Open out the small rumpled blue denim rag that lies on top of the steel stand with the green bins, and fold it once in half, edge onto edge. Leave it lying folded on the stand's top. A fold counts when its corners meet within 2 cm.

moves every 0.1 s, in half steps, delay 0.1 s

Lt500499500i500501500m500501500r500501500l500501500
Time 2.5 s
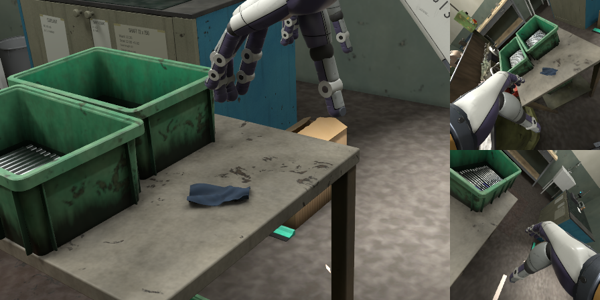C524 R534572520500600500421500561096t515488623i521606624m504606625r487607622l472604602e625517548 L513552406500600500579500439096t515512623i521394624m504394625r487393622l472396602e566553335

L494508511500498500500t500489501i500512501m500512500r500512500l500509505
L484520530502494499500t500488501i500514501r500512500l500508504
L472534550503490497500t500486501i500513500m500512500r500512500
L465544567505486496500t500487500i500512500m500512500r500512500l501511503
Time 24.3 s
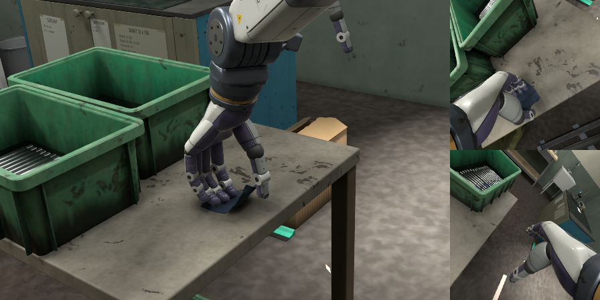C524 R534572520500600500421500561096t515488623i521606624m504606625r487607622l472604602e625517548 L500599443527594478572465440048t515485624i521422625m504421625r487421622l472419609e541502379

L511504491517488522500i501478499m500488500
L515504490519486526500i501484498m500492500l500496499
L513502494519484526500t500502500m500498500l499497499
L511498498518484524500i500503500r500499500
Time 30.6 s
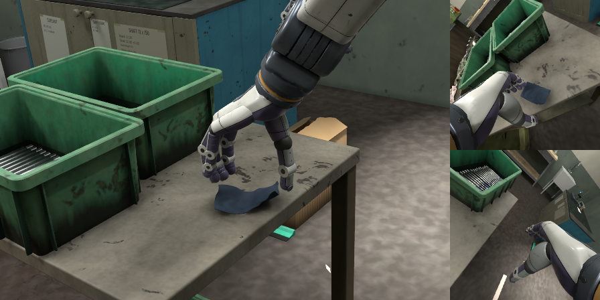C524 R534572520500600500421500561096t515488623i521606624m504606625r487607622l472604602e625517548 L504591440503600498582496443076t515499624i521408625m504408626r487407622l473408608e551490368

L499500498500500500500
L500500500500496500500
L500500506499484498500
L499502511496472498500
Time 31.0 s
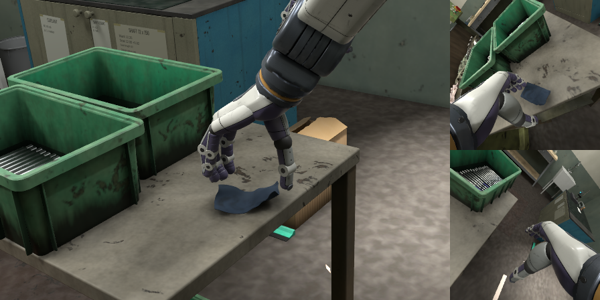C524 R534572520500600500421500561096t515488623i521606624m504606625r487607622l472604602e625517548 L504591440503600498583497444076t515499624i521408625m504408626r487407622l473408608e551490368

L498504513495464497500
L498506513496462495500
L496506514497462497500e483506533
L496510514497462497500e480516528
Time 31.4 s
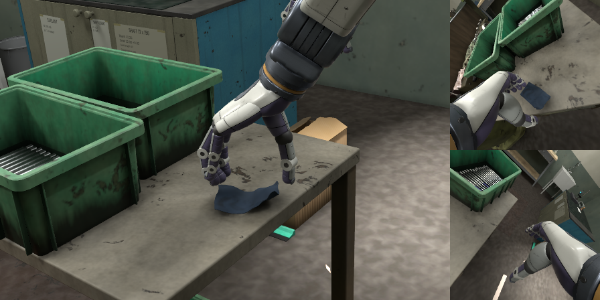C524 R534572520500600500421500561096t515488623i521606624m504606625r487607622l472604602e625517548 L504592442506600497593493465076t515499624i521408625m504408626r487407622l473408608e549491374

L498514513497462497500e479516534
L498516513497462500500e479518537
L497518515497462500500e478524535
L499522514497464500500e480522538
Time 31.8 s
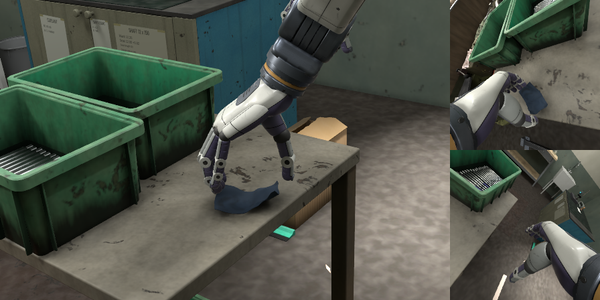C524 R534572520500600500421500561096t515488623i521606624m504606625r487607622l472604602e625517548 L504594444508600497599491488076t515499624i521408625m504408626r487407622l473408608e544494381

L499528508499478498500e485516532
L500528503500492500500
L500524500500500503500
L500518497501502504500
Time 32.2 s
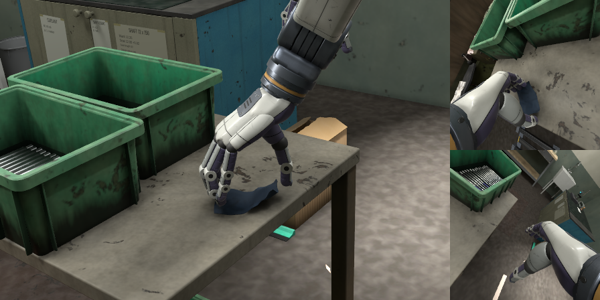C524 R534572520500600500421500561096t515488623i521606624m504606625r487607622l472604602e625517548 L503600447509600497599491509076t515499624i521408625m504408626r487407622l473408608e541498387

L500510494500514503500
L504508489500526500500m500499500
L503508485499536498500
L501508483500540497500m500498500
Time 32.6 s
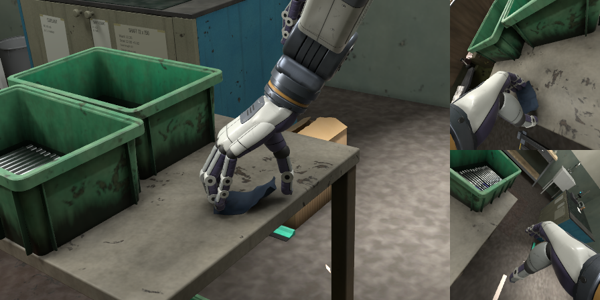C524 R534572520500600500421500561096t515488623i521606624m504606625r487607622l472604602e625517548 L503601446506600496600494500076t515499624i521407625m504409625r487407622l473408608e541499385

L501506483500540497500
L501506483500540497500
L498506483500540497500
L500506484500538497500m500498501
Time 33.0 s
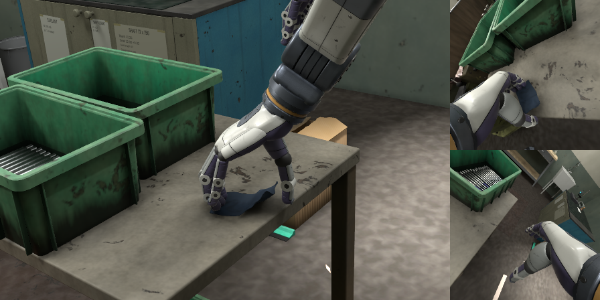C524 R534572520500600500421500561096t515488623i521606624m504606625r487607622l472604602e625517548 L503601443505600495596494472077t515499624i521407625m504408625r487407622l473408608e543500376

L499506490499526498500i500502501
hold
Li500502500
Li500502500
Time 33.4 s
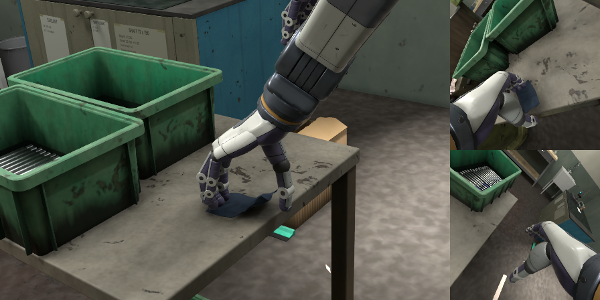C524 R534572520500600500421500561096t515488623i521606624m504606625r487607622l472604602e625517548 L503601441503600494589494456077t515499624i521407626m504407625r487407622l473408608e544500371

hold
hold
L497506500506496492500t500492500i500507500m500506500r500507500l499508501
L493506501511492488500t500487500i500512500m500512500r500511500l499513501
L493504504508488485500t500488500i500511500m500512500r500511500l500512500
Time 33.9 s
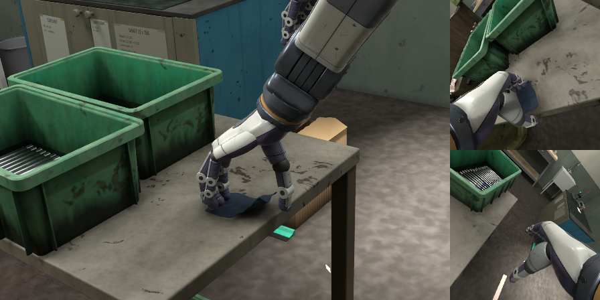C524 R534572520500600500421500561096t515488623i521606624m504606625r487607622l472604602e625517548 L503601441504600494590494456076t515499624i521408626m504407625r487407622l473408608e544500371

L494502505497488484500t500489500i500512500m500512500r500512500l500508500
L492502507484492482500t500496500i500503500m500501500r500506500l500501500
L490500506476498481500t501483498i500509499m500504500r500505500l500501500e490480562
L490500506479502479500t502471493i500515497m500508499r500504500l500502500e487504540
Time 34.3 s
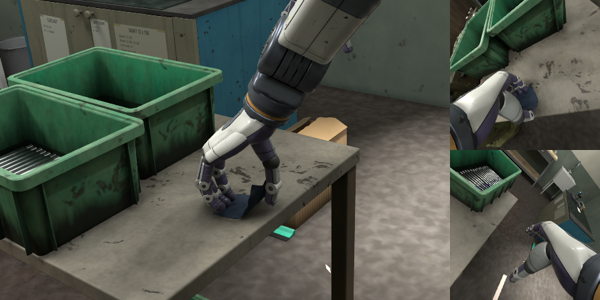C524 R534572520500600500421500561096t515488623i521606624m504606625r487607622l472604602e625517548 L501601442515599496592485463045t515483624i521424625m504422625r487423622l472423609e544497376

L488500505486502478500t503468490i499517496m500511498r500505500l500504500e486518520
L487500503490500479500t501480493i500513497m500510498r500508500l500508500
L490498504493500482500t500498501i500505500m500506500r500509500l500509500
L491498505495500485500t499507504i500501501r500508500l500508500
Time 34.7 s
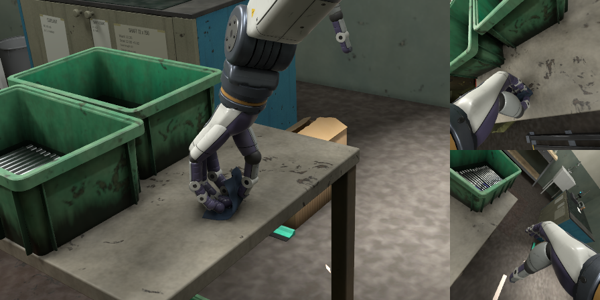C524 R534572520500600500421500561096t515488623i521606624m504606625r487607622l472604602e625517548 L500600443529594484588467466002t518453617i520440622m504432623r487429622l472427609e541499382

L491500505497500487500t499509504i500500501r500506500l500506500
L493502504496500490500t499508503i500499501m500501501r500505500l500505500
L494502502498502494500t499507503i500498501
L496500501t499517503i500488501m500492501r500488500l500490500
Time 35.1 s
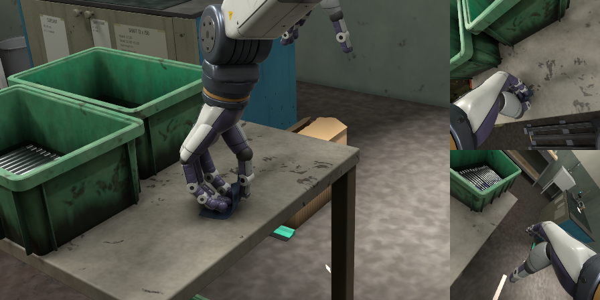C524 R534572520500600500421500561096t515488623i521606624m504606625r487607622l472604602e625517548 L498600444538591482584458467009t516461621i521440624m504436624r487439622l472437609e539502385

Li500488501l500487500
Lm500492501r500491499l501491500
Li500493501m500495501r500497499l501496500
Lt500502500m500496501r500499500
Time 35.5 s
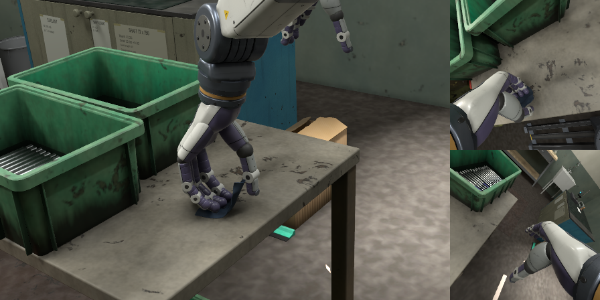C524 R534572520500600500421500561096t515488623i521606624m504606625r487607622l472604602e625517548 L498600444538590481584457466032t515477624i521431624m504429625r487428622l472426609e539503385

L500502500i501494501m500496501
L500502500i501494501
Li501494501
hold
Li500494501
L500504497503500503500t500509500i500485501m500489500r500491500l500491500
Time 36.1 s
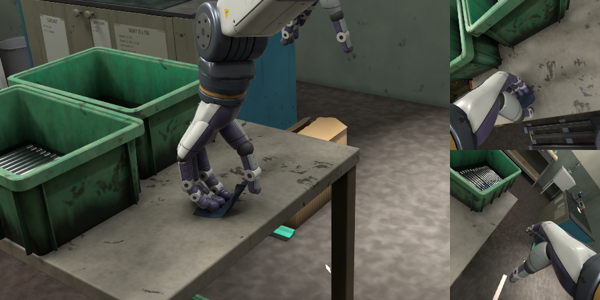C524 R534572520500600500421500561096t515488623i521606624m504606625r487607622l472604602e625517548 L498599444538590481584457466036t515479624i521429625m504427625r487427622l473425610e539502385

L505506496506498513500t500521500i500470499m500476500r500485501l500483499
L511510491510498521500t500527500i500460496m501463498r500474500l500478495
L515514490511498525500i500461493m501465496l500485495
L514520488510498523500t500510499m501473494r500487499l500492496
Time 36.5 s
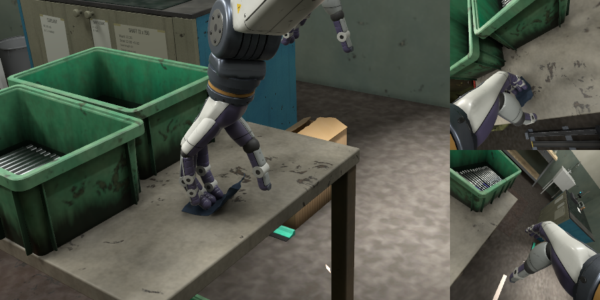C524 R534572520500600500421500561096t515488623i521606624m504606625r487607622l472604602e625517548 L498598444530594486588467465075t515498625i521410626m504406625r487410623l472407608e541500382

L512516492510500521500i500489494m500484496l499495497
L513504494507500518500i500508504m499493499
L516488494507498518500t500501500i500513506m499501502
L513474497507494518500i500513506m499511504
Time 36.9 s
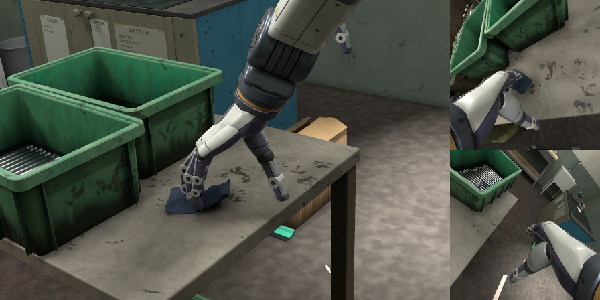C524 R534573520500600500421500561096t515488623i521606624m504606625r487607622l472604602e625517548 L500600443513599492592485464096t515508624i521385620m505380620r487397622l473402605e544496378

L507468502506488513500m500515504
L501468507505482509500m500513503
L495476510502480506500
L489486509501478504500
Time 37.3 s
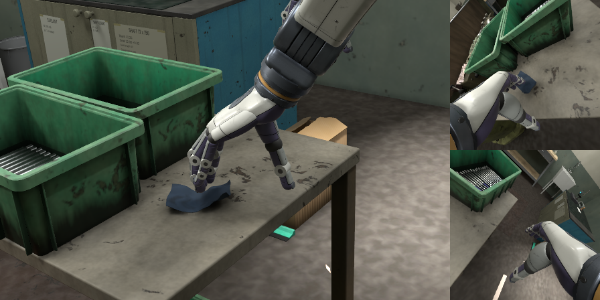C524 R534572520500600500421500561096t515488623i521606624m504606625r487607622l472604602e625517548 L501595443504600497595495469096t515509624i521397625m504393624r487397622l473402605e546495374

L485494510500478506500m500501500
L485500510500482503500
L491502508500490503500
L497502503
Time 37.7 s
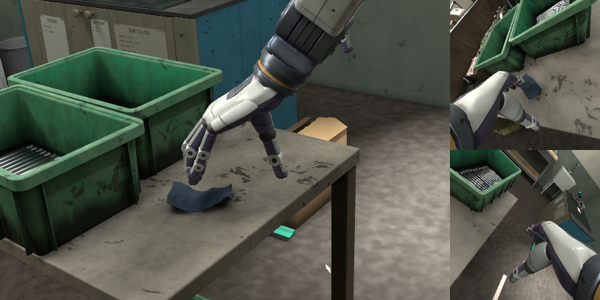C524 R534572520500600500421500561096t515488623i521606624m504606625r487607622l472604602e625517548 L499592445500600498599499485096t515509624i521398625m504397625r487397622l473402605e545494379

hold
hold
hold
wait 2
L497500500
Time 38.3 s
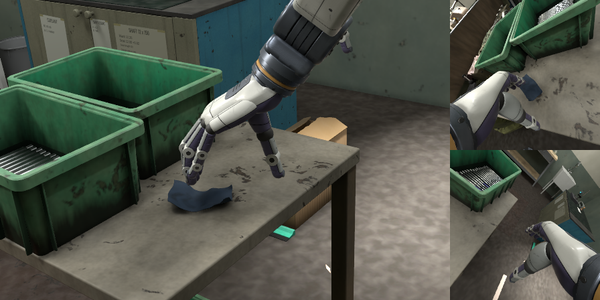C524 R534572520500600500421500561096t515488623i521606624m504606625r487607622l472604602e625517548 L498592445500600498599500487096t515509624i521398625m504397625r487397622l473402605e544494380

L487504506504494505500
L475508511509488511500
L464514513512482516500
L458516513512480516500
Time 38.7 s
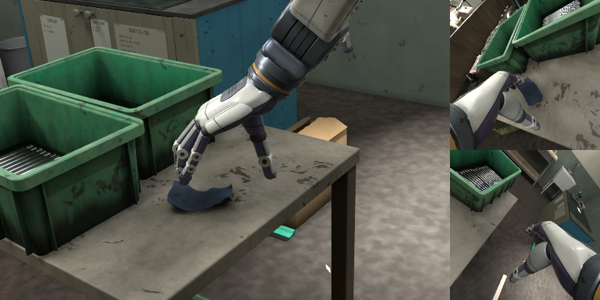C524 R534572520500600500421500561096t515488623i521606624m504606625r487607622l472604602e625517548 L495593446496600501600504491096t515509624i521398625m504397625r487397622l473402605e543495381

L462518511510480518500
L468518509509482513500
L476522505505488503500
L481524503502494490500
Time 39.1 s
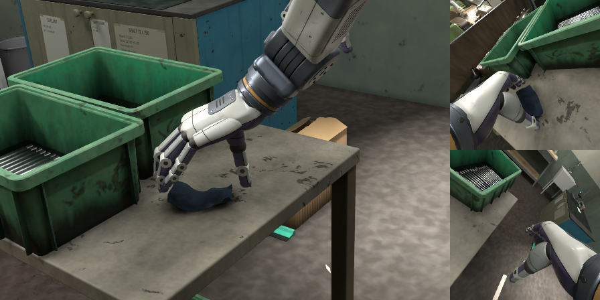C524 R534572520500600500421500561096t515488623i521606624m504606625r487607622l472604602e625517548 L487597449484598507599515507096t515509624i521398625m504397625r487397622l473402605e540501385

L487524500501500480500
L491520502503500476500
L494512500501500483500
L498504501
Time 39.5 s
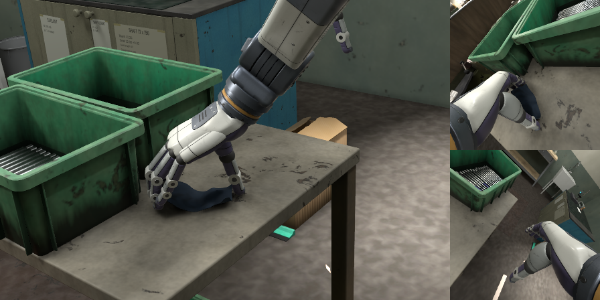C524 R534572520500600500421500561096t515488623i521606624m504606625r487607622l472604602e625517548 L485602449498600508600502508096t515509624i521398625m504397625r487397622l473402605e538503387

hold
hold
Lt500494500i500503500m500507500r500505500l500506503
L500500500501500502500t500488500i500510500m500513500r500511500l500512504
L504498499501500507500t500488500m500513501r500511500l500512503
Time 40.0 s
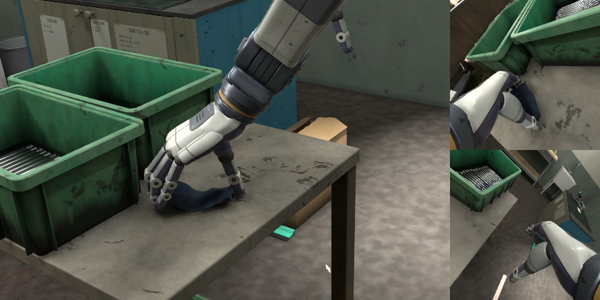C524 R534572520500600500421500561096t515488623i521606624m504606625r487607622l472604602e625517548 L485602449498600508600501508093t515507624i521399626m504398625r487398622l473404606e538503388

L509496498499500514500t500489500i500507499m500512501r500511500l500512501e503494503
L511496501499500517500t500488500i500508499m500512500r500511500l499506499
L513498502499500520500t500487500i500510500m500512500r500511500
L514500501497500518500t500489500i500511500m500506500r500511500l499499499
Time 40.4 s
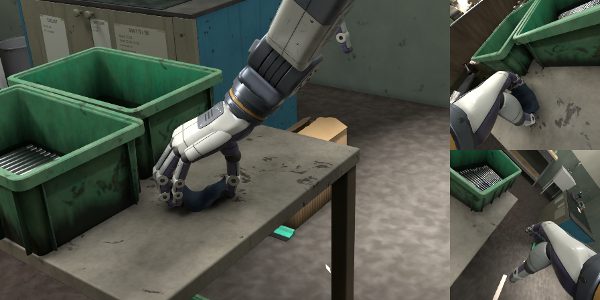C524 R534572520500600500421500561096t515488623i521606624m504606625r487607622l472604602e625517548 L486601449490599508599509508064t515492625i521411626m504416626r487414622l473422610e539502388

L516500500499500517500t500497500i500511500m500506500r500505500l500501500
L515500503499500514500t500498500i500505500r500504500
L517500501500500513500t500501500i500501500m500501500r500505500l500505500
L518500503499500511500t501488498i500506499m500504499r500507500l500506500
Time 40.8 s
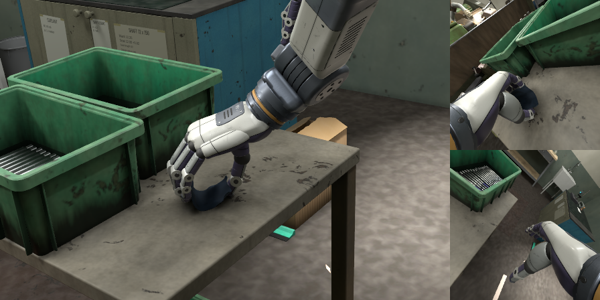C524 R534572520500600500421500561096t515488623i521606624m504606625r487607622l472604602e625517548 L488600450478597507597521508043t515482624i521424626m504425626r487423622l472422610e538503388

L520500501499500511500t501478495i500512498m500507498
L520500501499500511500m500507498r500504500l500503500
L517500501501500510500t500493498m500505499r500504500l500504500
L517500501499500508500t500503501i500501500m500503500r500505500l500506500
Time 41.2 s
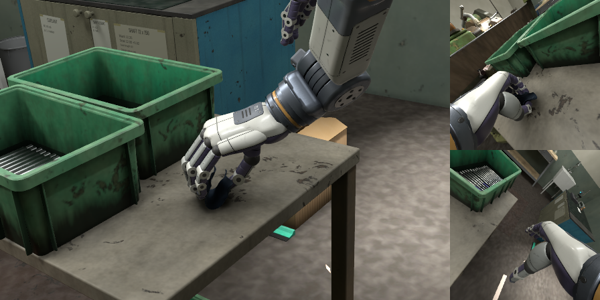C524 R534572520500600500421500561096t515488623i521606624m504606625r487607622l472604602e625517548 L492600450470595506595529508016t516463621i521434624m504431624r487430622l472428610e538504390

L517500501498500507500t499507503i500499501m500502501r500505500
L518502503499500508500t499506503i500498501l500503500
L517502501499500508500t500505502r500502500l500502500
L514502501499500508500m500501500r500502500l500503500
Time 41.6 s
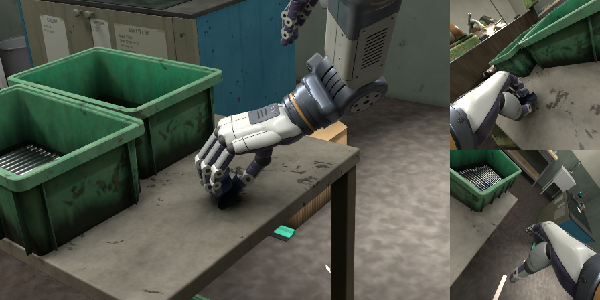C524 R534572520500600500421500561096t515488623i521606624m504606625r487607622l472604602e625517548 L495600450465594506594534507018t516467622i521434624m504434624r487436622l472434610e537505392

L511500501498500507500r500502500e494514500
Lt500502500e496512495
Lm500500501
hold
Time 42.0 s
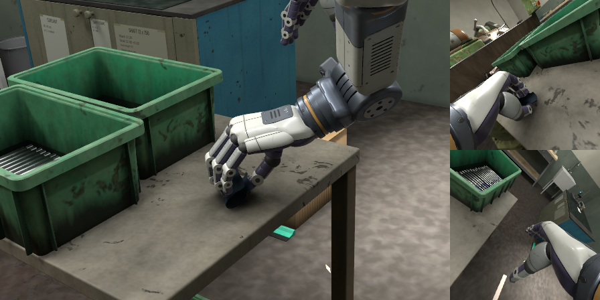C524 R534572520500600500421500561096t515488623i521606624m504606625r487607622l472604602e625517548 L498600450460592505592539507022t516471624i521434625m504435625r487438622l472437610e536507392

L500500500t500501501
hold
Lt499507501i500493501m500492500r500492500l501491500
Lt498511500i500486502m500491500r501491500l500487500
Lt498516499i500486501m500490501r501488502l501487500
Lt498518499i500486500m500489501r501487502l503491500
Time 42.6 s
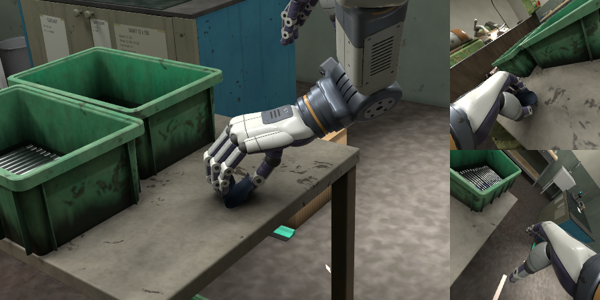C524 R534572520500600500421500561096t515488623i521606624m504606625r487607622l472604602e625517548 L497600450460592505592540507033t515475624i521426626m504428626r488432622l473429610e536507392

Lt498517499i500487499m500489500r500488501l503494500
L502506499500500500500t498513500i500489499m500490499r500490499l501495500
Lt498509501m500490499r499491499l499495500
Lm500491500r499490498l499495499
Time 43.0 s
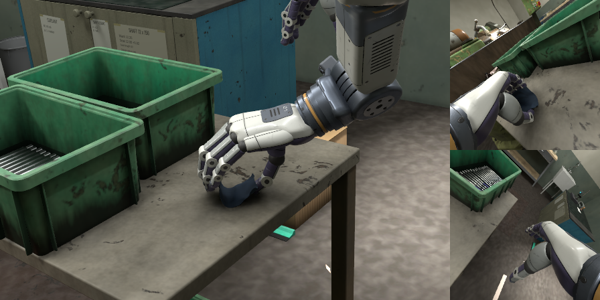C524 R534572520500600500421500561096t515488623i521606624m504606625r487607622l472604602e625517548 L497599451460591506591540507058t514485623i521409626m504415626r488417624l475418610e536506392

Lr499492499l499495499
Lt499509501m500498500r500495499l499495499
Ll500497500
Ll500497499
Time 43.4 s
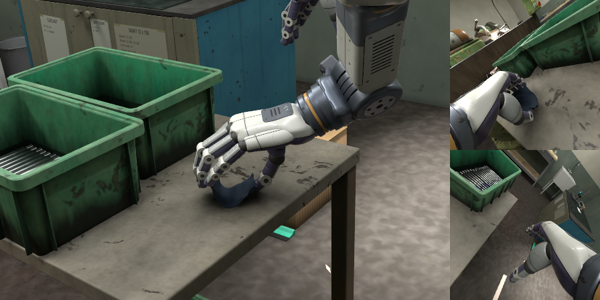C524 R534572520500600500421500561096t515488623i521606624m504606625r487607622l472604602e625517548 L497599451460591506591540507062t514484623i521407625m504407626r487407622l473410609e537506392

Ll499496499
Ll499496498
L504506499
L509504498
L514504498500500503500
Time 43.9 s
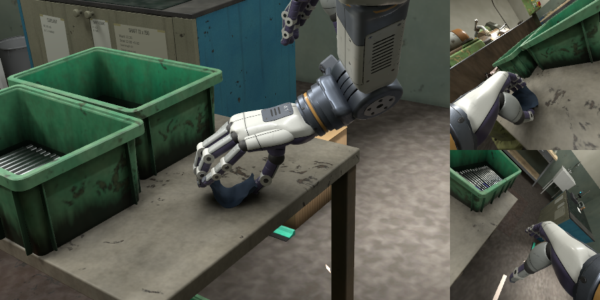C524 R534572520500600500421500561096t515488623i521606624m504606625r487607622l472604602e625517548 L498599451460591506592540507063t514484624i521407625m504407626r488406622l473408608e537506392

L518504500500500506500
L520506501500500506500
L517506501498502504500e495514507
L511506501e496514501
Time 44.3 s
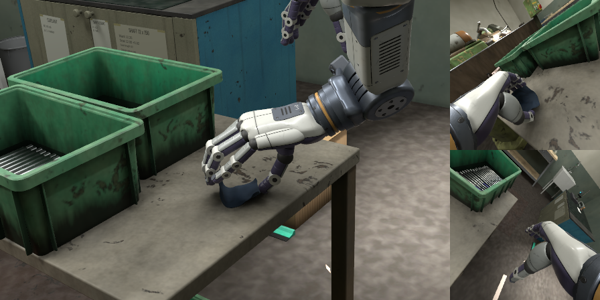C524 R534572520500600500421500561096t515488623i521606624m504606625r487607622l472604602e625517548 L500598450458590506591542507064t514486624i521407625m504407626r488406622l473409608e536507393

L506508500498500501500
hold
hold
hold
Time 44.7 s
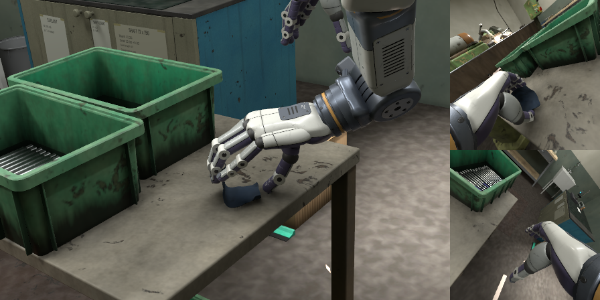C524 R534572520500600500421500561096t515488623i521606624m504606625r487607622l472604602e625517548 L502598451456590505590544507064t514486624i521407625m504407626r488406622l473409608e536508393

L500502500500500500500
hold
L500502500t499507500
Lt499507500
Lt498508500
L500504500t498508500
L497504503500494500500t498509500
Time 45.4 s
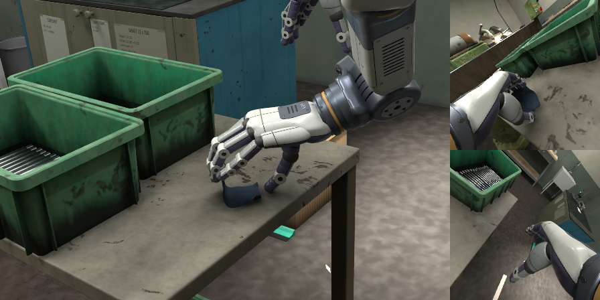C524 R534572520500600500421500561096t515488623i521606624m504606625r487607622l472604602e625517548 L502598451456590505590544507067t513489624i521407625m504407626r488406622l473409608e536508393

L495504507500484500500t498509500
L492506509499478498500
L492508509499478498500
L494510508500484500500
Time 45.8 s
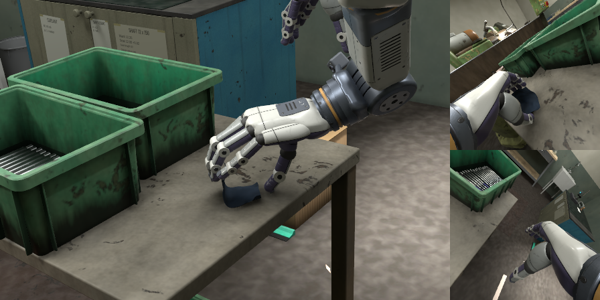C524 R534572520500600500421500561096t515488623i521606624m504606625r487607622l472604602e625517548 L501597451456590501589543515070t508492624i521407625m504407626r488406622l473409608e535508396

hold
hold
L498504501
L501500502
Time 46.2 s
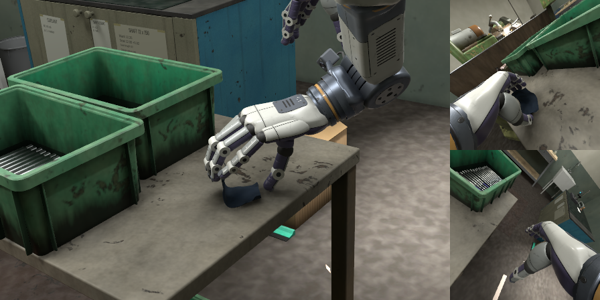C524 R534572520500600500421500561096t515488623i521606624m504606625r487607622l472604602e625517548 L501597452456590498588543521071t507492624i521407625m504407626r488406622l473409608e535509399

hold
L501500502t501506500
Lt500507499
Lt500507499
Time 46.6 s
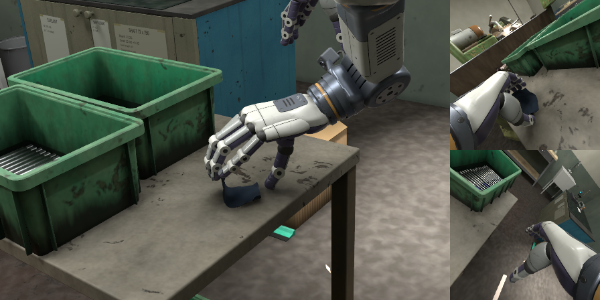C524 R534572520500600500421500561096t515488623i521606624m504606625r487607622l472604602e625517548 L501597452456590498588543522074t510496624i521407625m504407626r488406622l473409608e535509399

Lt501504499i500501501m500492500r500493500l499493497
Lt504486501i500502502m500491500l500493497
Lt504486501i500501501r500493500l500493497
Li500497500r500494500l499493497
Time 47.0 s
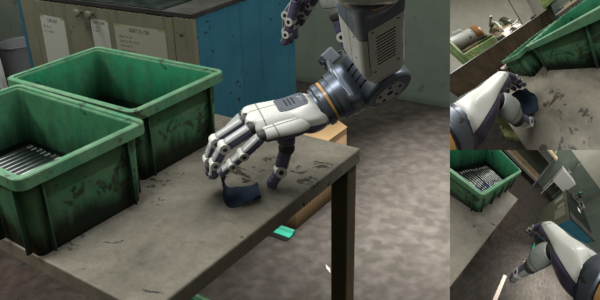C524 R534572520500600500421500561096t515488623i521606624m504606625r487607622l472604602e625517548 L501597452456590498588543522078t511496624i521407626m504400626r487401622l473405607e535509399

Li500495500l499493496
Li500496500
Li500494499
hold
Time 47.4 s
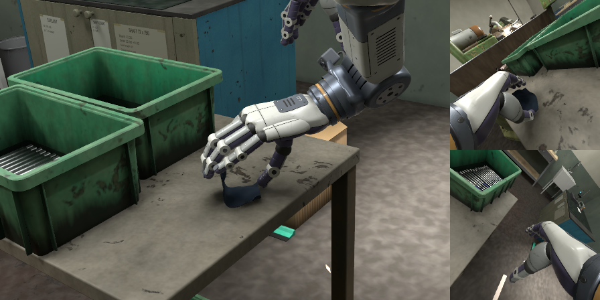C524 R534572520500600500421500561096t515488623i521606624m504606625r487607622l472604602e625517548 L501597452456590498587543522069t514484625i521402627m504398626r487395622l473400604e535509399

hold
hold
L500504500500500497500
L502508499501500492500
hold
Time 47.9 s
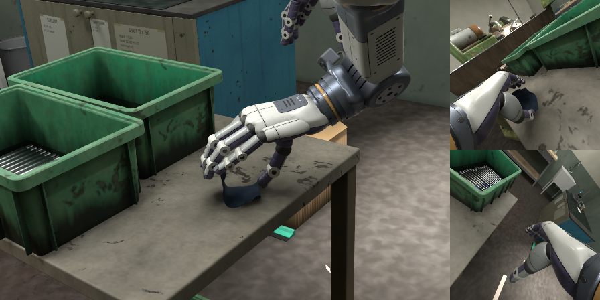C524 R534572520500600500421500561096t515488623i521606624m504606625r487607622l472604602e625517548 L501598452457590498588542522071t514484625i521398625m504398626r487395622l473400604e535509399

hold
hold
L500502500501500502500
L500502500500500503500
hold
